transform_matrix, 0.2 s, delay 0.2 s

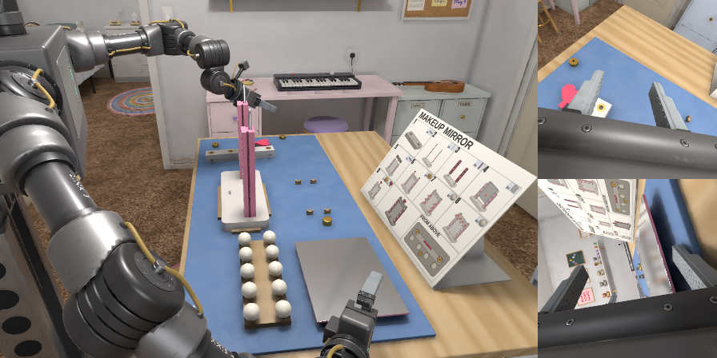R 568 -570 875, 78 61 -15, -12 -9 -99, 109. L 674 176 1014, 85 13 -50, 14 -99 0, 60. Base. Camera 226 -925 1386, 34 81 -48, 92 -38 0
right matrix: 0.617 -0.119 0.778 0.568 -0.787 -0.090 0.610 -0.570 -0.003 -0.989 -0.149 0.875; gripper: 0.109
left matrix: 0.500 0.142 0.854 0.674 0.068 -0.990 0.125 0.176 0.864 -0.005 -0.504 1.014; gripper: 0.060
base: 0.000 0.000 0.000

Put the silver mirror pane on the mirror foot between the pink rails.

right matrix: 0.618 -0.117 0.778 0.576 -0.787 -0.089 0.611 -0.564 -0.003 -0.989 -0.147 0.875; gripper: 0.110
left matrix: 0.500 0.142 0.854 0.675 0.067 -0.990 0.125 0.176 0.864 -0.005 -0.504 1.014
